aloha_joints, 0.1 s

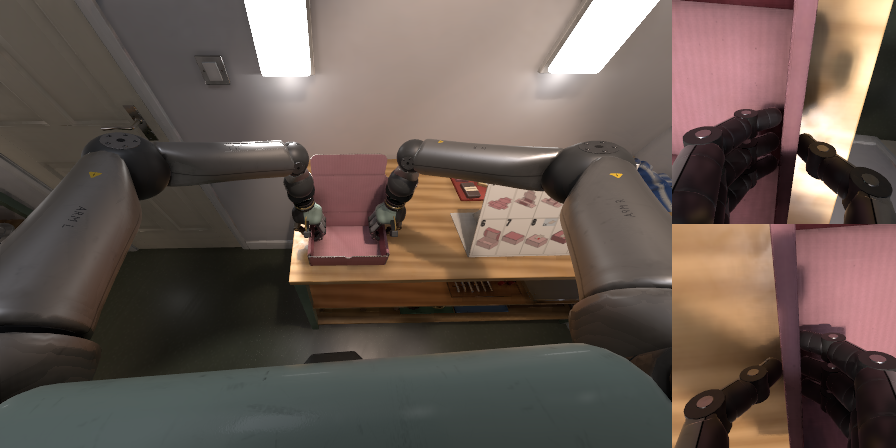R joints 84 36 -105 89 -69 -3 56, 547 -196 860, 0 5 -100, 5 100 5, 11, tips 0 -10 143, 23 19 146, 0 19 146, -23 19 146. L joints 88 14 -111 79 -65 3 64, 559 46 862, 0 -7 -100, 5 100 -7, 11, tips 0 17 145, 23 -11 146, 0 -12 146, -23 -12 146. Torso joints 785. Base. Head -4 54. Camera 129 -6 1502, 58 -4 -81, -7 -100 0
[1.535, 0.241, -1.936, 1.383, -1.134, 0.061, 1.110, 0.09, 0.000, 0.017, 0.145, 0.023, -0.011, 0.146, 0.000, -0.012, 0.146, -0.023, -0.012, 0.146, 1.469, 0.624, -1.825, 1.561, -1.212, -0.052, 0.983, 0.09, 0.000, -0.010, 0.143, 0.023, 0.019, 0.146, 0.000, 0.019, 0.146, -0.023, 0.019, 0.146, 0.785, 0.000, 0.000, 0.000, -0.068, 0.941]

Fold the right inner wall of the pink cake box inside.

[1.534, 0.241, -1.936, 1.383, -1.134, 0.060, 1.109, 0.26, 0.000, 0.028, 0.144, 0.023, -0.023, 0.146, 0.000, -0.023, 0.146, -0.023, -0.023, 0.146, 1.469, 0.624, -1.825, 1.561, -1.211, -0.052, 0.983, 0.29, 0.000, -0.027, 0.145, 0.023, 0.028, 0.147, 0.000, 0.027, 0.147, -0.023, 0.027, 0.147, 0.785, 0.000, 0.000, 0.000, -0.067, 0.941]
